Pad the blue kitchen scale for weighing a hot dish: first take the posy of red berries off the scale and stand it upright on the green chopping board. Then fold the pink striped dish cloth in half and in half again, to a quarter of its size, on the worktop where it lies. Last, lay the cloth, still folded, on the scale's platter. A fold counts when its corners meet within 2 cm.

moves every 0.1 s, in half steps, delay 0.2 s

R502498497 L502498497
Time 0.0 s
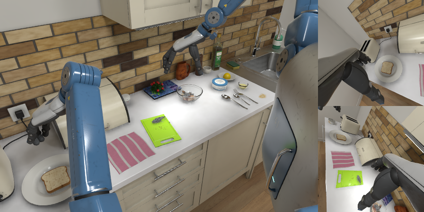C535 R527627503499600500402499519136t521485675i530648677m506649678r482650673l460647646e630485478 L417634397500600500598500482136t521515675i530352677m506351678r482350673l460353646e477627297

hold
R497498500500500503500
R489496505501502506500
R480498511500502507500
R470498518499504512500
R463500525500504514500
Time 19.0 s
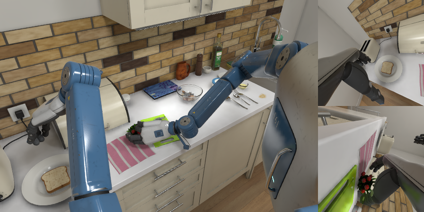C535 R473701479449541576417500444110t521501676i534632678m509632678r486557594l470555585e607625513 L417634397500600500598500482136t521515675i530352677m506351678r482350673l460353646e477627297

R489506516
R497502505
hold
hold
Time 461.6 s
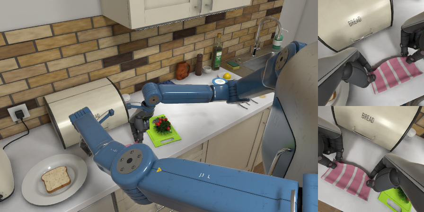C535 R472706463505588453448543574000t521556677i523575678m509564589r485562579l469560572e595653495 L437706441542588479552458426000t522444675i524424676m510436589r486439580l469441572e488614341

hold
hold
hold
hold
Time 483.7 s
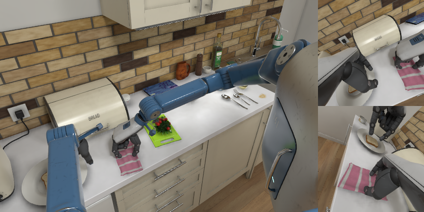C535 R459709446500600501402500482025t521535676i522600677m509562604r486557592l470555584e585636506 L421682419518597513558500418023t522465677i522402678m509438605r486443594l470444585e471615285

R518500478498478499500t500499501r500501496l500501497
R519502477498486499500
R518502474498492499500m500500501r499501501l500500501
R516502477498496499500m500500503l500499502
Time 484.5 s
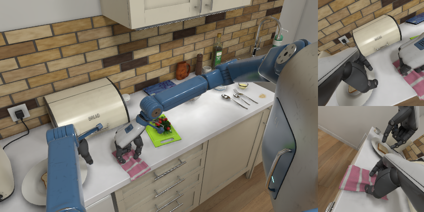C535 R463709439500600501409500458020t520539676i522599677m509561599r486558588l470556580e585632508 L421682419518597513558500418023t522465677i522402678m509438605r486443594l470444585e471615285

R503502495
Rm500501501
Rl500499501
hold
R503494495t501504499i500495500
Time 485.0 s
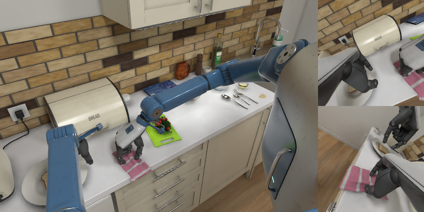C535 R464709438500600500409500458021t520538676i522600677m509562602r486558591l470556582e585632508 L421682419518597513558500418023t522465677i522402678m509438605r486443594l470444585e471615285

R503476495t502512497i501487498m500500497r500500498l500501498
R502460497t502520495i502480496m500500495r500500496l501501496
R503450495t500492501i499503501m500500503r500500503l501500502
R506460492502506504500t499485503m500500503r500500503
R511476488502516511500m500500503l500500503
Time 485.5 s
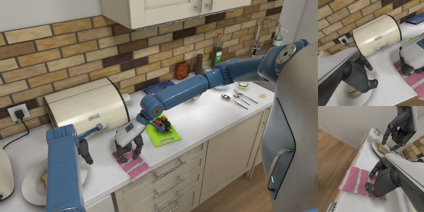C535 R464706438500600500409500458002t522551673i523586675m509562599r486558589l470556581e585631509 L421682419518597513558500418023t522465677i522402678m509438605r486443594l470444585e471615285

R514492488502518511500m499500503r500500502l500500501
R509498491500510507500e507506497
hold
hold
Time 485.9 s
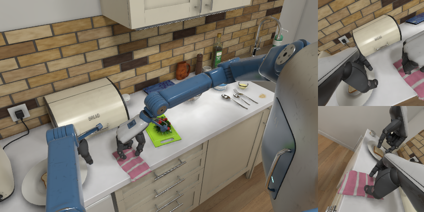C535 R465700437494600501406495466022t521536676i521596678m509562604r486558593l470556584e589631509 L421682419518597513558500418023t522465677i522402678m509438605r486443594l470444585e471615285

hold
hold
R507496493501506506500
R514496488500514510500
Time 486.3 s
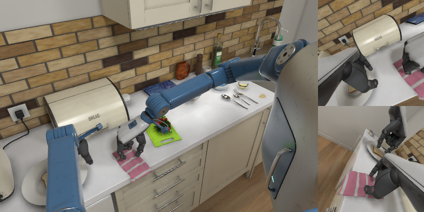C535 R465701436494600501406494467022t521535676i521597678m509562605r486557594l470556584e589630510 L421682419518597513558500418023t522465677i522402678m509438605r486443594l470444585e471615285

R521500481500522517500
R523500477501526520500
R521500478500524517500
R515498482501520516500
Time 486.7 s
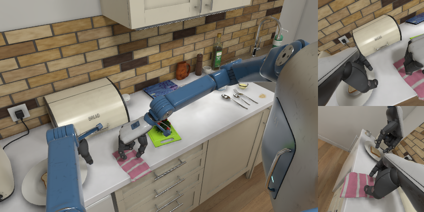C535 R466700435487599502404488475022t521535676i521597678m509562605r486557594l470556584e593633508 L421682419518597513558500418023t522465677i522402678m509438605r486443594l470444585e471615285

R515502482503522517500
R519504477502526521500i501500500
R524502473501530523500
R525502471501532523500e539578434
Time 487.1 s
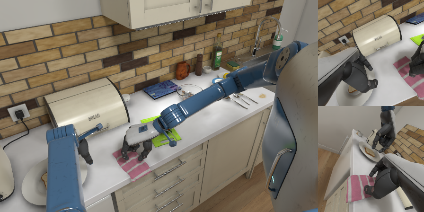C535 R469700432476597504403476491022t521535676i521597678m509562605r486557594l470556584e600642503 L421682419518597513558500418023t522465677i522402678m509438605r486443594l470444585e471615285

R522502472503534524500i499500500e536580425
R521504471503534524500e534582416
R521504471503532524500e536582408
R521504473503532524500e533578404
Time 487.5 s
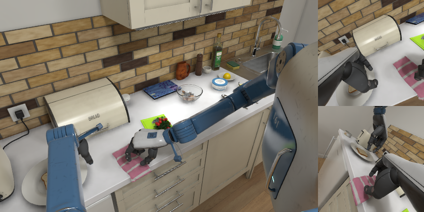C535 R472700428462592510409461512023t521535676i522597678m508562605r486557594l470556584e610656492 L421682419518597513558500418023t522465677i522402678m509438605r486443594l470444585e471614285

R521502473503534524500e531572400
R521502471503534524500
R521502471503532524500
R520506472503532524500
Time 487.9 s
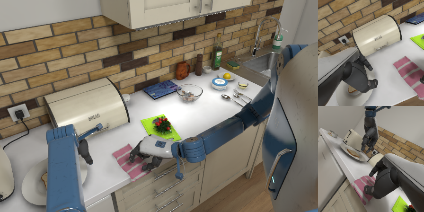C535 R475700423451585520421447531023t521535676i522597678m508562605r486557594l470556584e618671474 L421682419518597513558500418023t522465677i522402678m509438605r486443594l470444585e471615285

R520506472501534523500
R517506473502534521500e499542401
R513506475502532521500e492536411
R512512479502528521500e488528423
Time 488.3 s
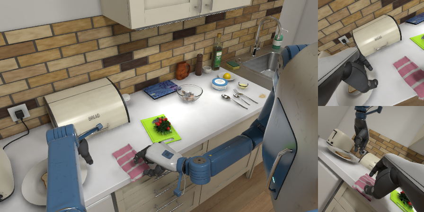C535 R479700419444576532439436547023t521535676i522597678m508562605r486557594l470556584e623681454 L421682419518597513558500418023t522465677i522402678m509438605r486443594l470444585e471615285

R510524482505520518500e490520444
R509536487511510512500e490510469
R505544493513504509500e489504488
R504548498511502508500
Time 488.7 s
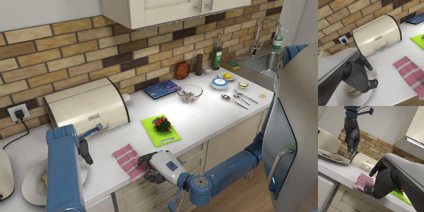C535 R481702416440567544459428556023t521535676i522598678m508562605r486557594l470556584e623687440 L421682419518597513558500418023t522465677i522402678m509438605r486443594l470444585e471615285

R500546503510500507500
R500542500508500506500
R500524500505500503500
hold
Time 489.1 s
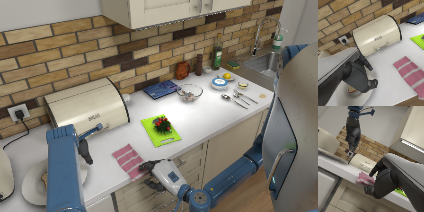C535 R481711416437559550465421550023t521535676i522597678m508562605r486557594l470556584e622687438 L421682419518597513558500418023t522465677i522402678m509438605r486443594l470444585e471615285

hold
hold
R501498498
hold
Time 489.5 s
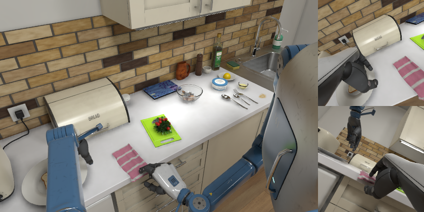C535 R481714416436557552467419548023t521535676i522598678m508562605r486557594l470556584e621687438 L421682419518597513558500418023t522465677i522402678m509438605r486443594l470444585e471615285

hold
R500498500
hold
hold
hold
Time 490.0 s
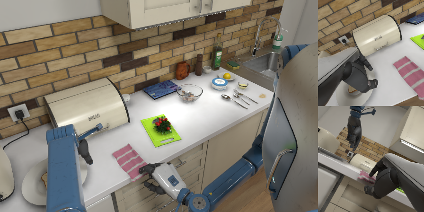C535 R481714416436557551466419548023t521535676i522598678m508562605r486557594l470556584e621687438 L421682419518597513558500418023t522465677i522402678m509438605r486443594l470444585e471615285

R495500507
R489500516
R483500525
R484500526
R487498522
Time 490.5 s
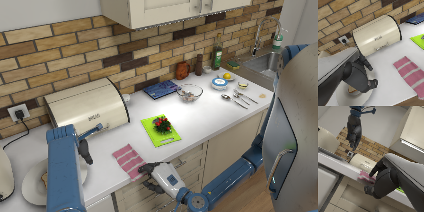C535 R479714418436557552467419548023t521535676i522597678m508562605r486557594l470556584e620687438 L421682419518597513558500418023t522465677i522402678m509438605r486443594l470444585e471615285

R489494519498500499500
R492488511495500497500
R497482505492500494500
R499476502490500493500
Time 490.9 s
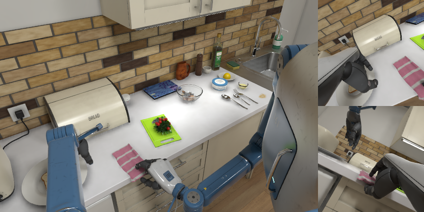C535 R476714423436558551466420549023t521535676i522597678m508562605r486557594l470556584e619687441 L421682419518597513558500418023t522465677i522402678m509438605r486443594l470444585e471615285

R500476503490500493500
R499478502490500493500
R500480500492500494500
R501486498495500497500
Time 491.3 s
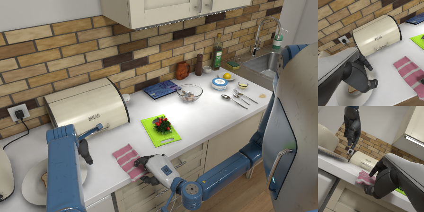C535 R475711424439564547462425554023t521535676i522598678m508562605r486557594l470556584e619686441 L421682419518597513558500418023t522465677i522402678m509438605r486443594l470444585e471615285

hold
hold
hold
R500498500493500495500t500503500i499497500e489500505
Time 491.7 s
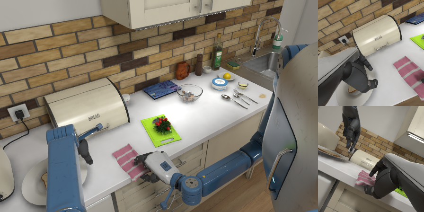C535 R475709424441568544460428557023t521535676i522598678m508562605r486557594l470556584e620686441 L421682419518597513558500418023t522465677i522402678m509438605r486443594l470444585e471615285

R500500500487500491500t500505500i499495500
R499498502480500486500i500495500
R500500500477500484500t500504500i500494500
R499498502475500483500t500504500i500494500
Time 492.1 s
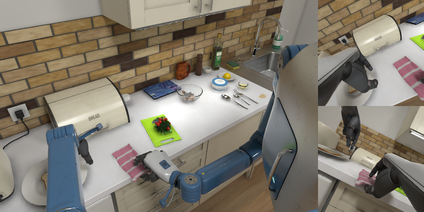C535 R475709424444572540457433561018t521539676i521595678m508562605r486557594l470556584e619686442 L421682419518597513558500418023t522465677i522402678m509438605r486443594l470444585e471615285

R500500500475500483500
R499498502475500483500i500496499
R499496502475500483500t501509498i502489497m500500497r500500497l500500497
R499496504477500484500t501515496i502484495m500499495r500500496l501500496
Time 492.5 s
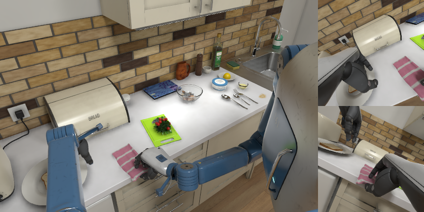C535 R475711423453585526450450571010t521543676i522588678m508562605r486557594l470556584e619687441 L421682419518597513558500418023t522465677i522402678m509438605r486443594l470444585e471615285

R500496503480500486500t501512497i502487496r500500496l501501496
R500500500486500488500t500503499i501494498m500500495r499500496l501501496
R500504500491502491500t499496501i499502501m500500495r499500496
Rr500501496l500501497
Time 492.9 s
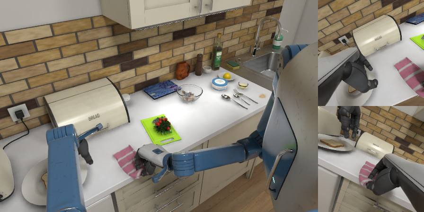C535 R475710424462592513446467577000t523555674i524577675m509561600r486557589l470556580e617687441 L421682419518597513558500418023t522465677i522402678m509438605r486443594l470444585e471615285

Rt499496502i499503502m500500496r500501496l500501497
Rt500497501i499504502m500501497r500501497
Rt500498501m500501500r500501500l500500501
Rm500500502r500501502l501499503
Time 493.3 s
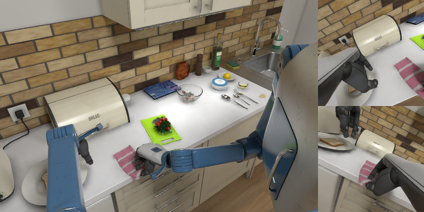C535 R475710424465593511445470578000t521550675i523578676m509562595r486558584l469558576e615687440 L421682419518597513558500418023t522465677i522402678m509438605r486443594l470444585e471615285

Rm500500504r500500503l501499503
Rt500504499i500499500m500500504r500499503l501499503
R504506498503500502500t501512497i501491498m500500501r499500501l500500501
R503506495507500505500i501491497m500500498r499501498l500501498
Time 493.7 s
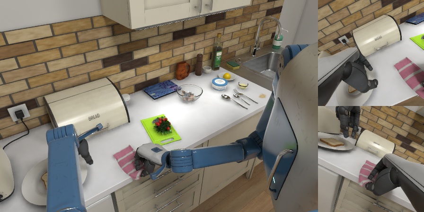C535 R475710423465593511445470578001t521548676i523579676m509562598r486558587l470557579e615687440 L421682419518597513558500418023t522465677i522402678m509438605r486443594l470444585e471615285

R505506493508500506500t501510497i502490497m500500496r500501497
R505504493509500504500t501509497i502489496m500501496r500501497l501501497e499500504
R505502493508500503500t501510497i502488496m500501497r500501497
Rt501512496i502487495m500501497l500501498
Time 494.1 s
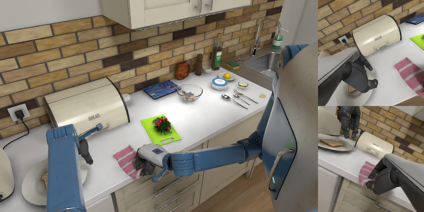C535 R475710423462591515446465577000t522555675i524577676m509562596r486559585l469557577e616687440 L421682419518597513558500418023t522465677i522402678m509438605r486443594l470444585e471615285

R502498497t501513496i502486495r500501498l500501498
R501496498t501514495i502485494m500500498r500501498
R501494498t502515495i503484494m500500498l500500499
R501492498t502517494i503483493m500500498r499501498l500500499
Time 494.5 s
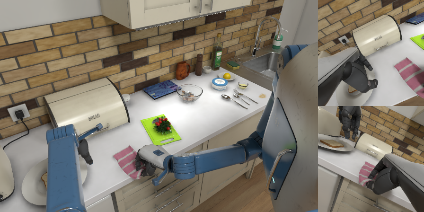C535 R476710423461591517447463576000t522555675i523576677m509564592r486560582l469559574e616687441 L421682419518597513558500418023t522465677i522402678m509438605r486443594l470444585e471615285

Rm500500498l500500499
hold
Rr500501499l501500499
Rm500500499
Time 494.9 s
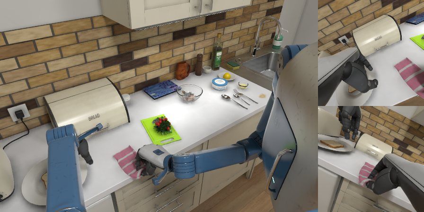C535 R475709423461591517447463576000t522555675i523576677m509564590r486561580l469559573e616687440 L421682419518597513558500418023t522465677i522402678m509438605r486443594l470444585e471615285

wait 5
R502482501497500498500
R499464502493500495500
R497452505490500493500
R498452503490500493500e468502504
R498450503490500493500e465500505
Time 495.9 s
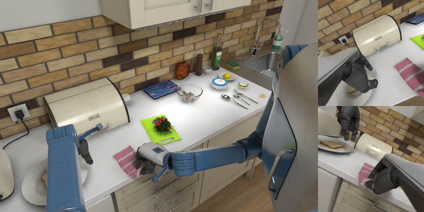C535 R475706423462591515446465577000t522555675i523576677m509564589r486561580l469559572e615687440 L421682419518597513558500418023t522465677i522402678m509438605r486443594l470444585e471615285

R499448502490500493500e461502500
R500442500489500492500e456502493
R500436500489500492500e449504493
R500428497490500493500e440502492
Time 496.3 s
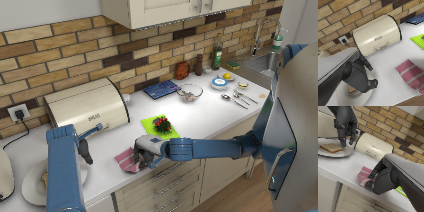C535 R475697424466594508445473579000t522555675i523576677m509564589r486561580l469559572e610687441 L421682419518597513558500418023t522465677i522402678m509438605r486443594l470444585e471615285

R501428498491500491500e435502488
R502428497490500490500e432498486
R503430495490500490500e429496487
R505440489490500493500e436496487
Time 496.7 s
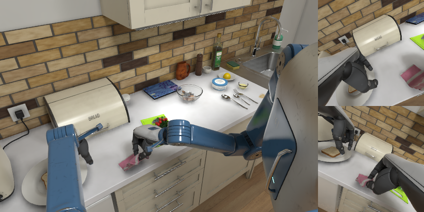C535 R475684424471596501443482580000t522555675i523576676m509564589r486561580l469559572e601688439 L421682419518597513558500418023t522465677i522402678m509438605r486443594l470444585e471615285

R509450487495500494500
R510454485496500495500
R511456481495500497500
R512462479495500497500
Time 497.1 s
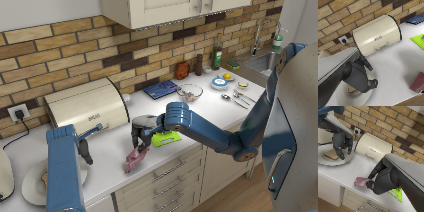C535 R476672422476597495443490581000t522555675i523576676m509564589r486561580l469559572e590688437 L421682419518597513558500418023t522465677i522402678m509438605r486443594l470444585e471615285

R511466481496500495500
R508478489e472498480
Re486500485
hold
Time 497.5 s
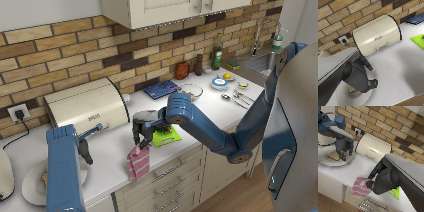C535 R479665419478597492442494582000t522555675i523576676m509564589r486561580l469559572e583687434 L421682419518597513558500418023t522465677i522402678m509438605r486443594l470444585e471615285

hold
hold
hold
hold
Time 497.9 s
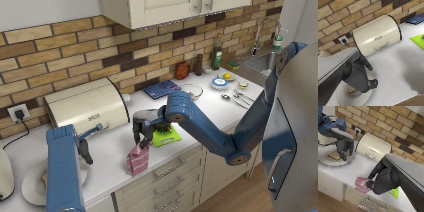C535 R479664418479597491442495582000t522555675i523576676m509564589r486561580l469559572e581687432 L421682419518597513558500418023t522465677i522402678m509438605r486443594l470444585e471615285

hold
hold
hold
hold
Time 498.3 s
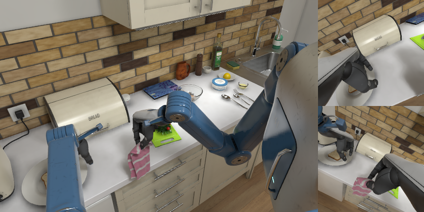C535 R479664418479597491442495581000t522555675i523576676m509564589r486561580l469559572e581687432 L421682419518597513558500418023t522465677i522402678m509438605r486443594l470444585e471615285

hold
hold
hold
hold
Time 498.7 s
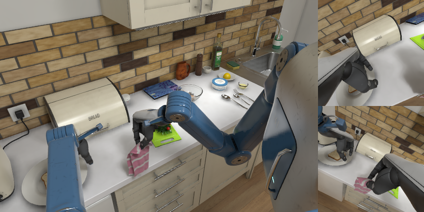C535 R479664418479597491442495581000t522555675i523576676m509564589r486561580l469559572e581687432 L421682419518597513558500418023t522465677i522402678m509438605r486443594l470444585e471615285

hold
hold
hold
hold
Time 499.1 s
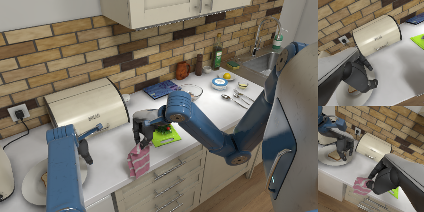C535 R479664418479597491442495581000t522555675i523576676m509564589r486561580l469559572e581687432 L421682419518597513558500418023t522465677i522402678m509438605r486443594l470444585e471615285

hold
hold
hold
hold
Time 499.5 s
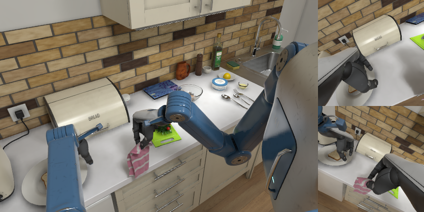C535 R479664418479597491442495581000t522555675i523576676m509564589r486561580l469559572e581687432 L421682419518597513558500418023t522465677i522402678m509438605r486443594l470444585e471615285

hold
hold
hold
hold
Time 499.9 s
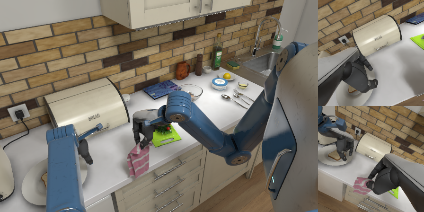C535 R479664418479597491442495581000t522555675i523576676m509564589r486561580l469559572e581687432 L421682419518597513558500418023t522465677i522402678m509438605r486443594l470444585e471615285

R511500484e504506481
R521506471e515510464
R521526471e533512467
R511548484e546510486
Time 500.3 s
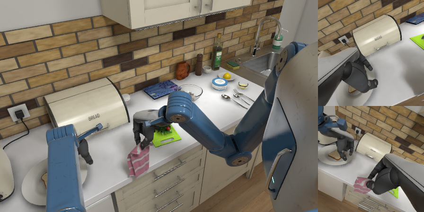C535 R480664417479597491442495581000t522555675i523576676m509564589r486561580l469559572e582687431 L421682419518597513558500418023t522465677i522402678m509438605r486443594l470444585e471615285

R503564495498500499500e553510498
R502566501e550506501
R496560512494500498500e538504505
R488550524492502497500e519500511
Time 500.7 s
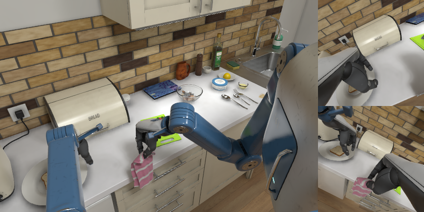C535 R482674414480597491442496581000t522555675i523576676m509564589r486561580l469559572e591690427 L421682419518597513558500418023t522465677i522402678m509438605r486443594l470444585e471615285

R477536536491502496500e494494530
R470524543490500493500e479490534
R468518549490500493500e470490528
R468516549487500494500
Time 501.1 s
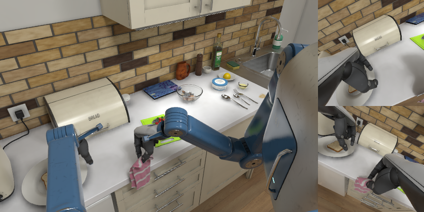C535 R478684418483597486443502582000t522555675i523576676m509564589r486561580l469559572e596690429 L421682419518597513558500418023t522465677i522402678m509438605r486443594l470444585e471615285

R471516545489500495500
R472514544490500493500
R475512539492502494500
R477512536493502495500
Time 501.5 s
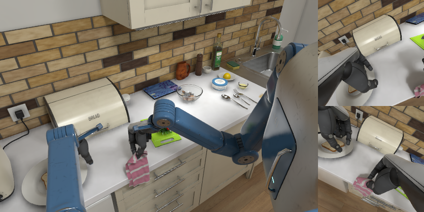C535 R472688428488597477442512581000t522555675i523576676m509564589r486561580l469559572e591688434 L421682419518597513558500418023t522465677i522402678m509438605r486443594l470444585e471615285

R478510531495502497500
R481510531497500498500
R480508528496500499500e480488532
R481508531495500497500e479486537
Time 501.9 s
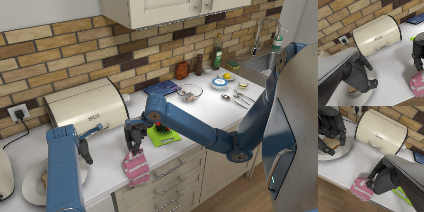C535 R467691435493596472444519580000t522555675i524576676m509564589r486561580l469559572e586687436 L421682419518597513558500418023t522465677i522402678m509438605r486443594l470444585e471615285

R481508531495502497500e476488527
R482508526495502497500
R490504515
hold
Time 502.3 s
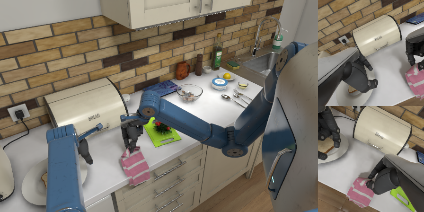C535 R463693441495595469444523580000t522555675i524576676m509564589r486561580l469559572e583685441 L421682419518597513558500418023t522465677i522402678m509438605r486443594l470444585e471615285

hold
hold
hold
hold
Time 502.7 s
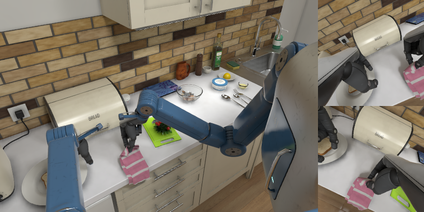C535 R462694442495595468444524580000t522555675i524576676m509564589r486561580l469559572e581685442 L421682419518597513558500418023t522465677i522402678m509438605r486443594l470444585e471615285

hold
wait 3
R495504507497500498500
R487514518491500496500
R483518525487500494500
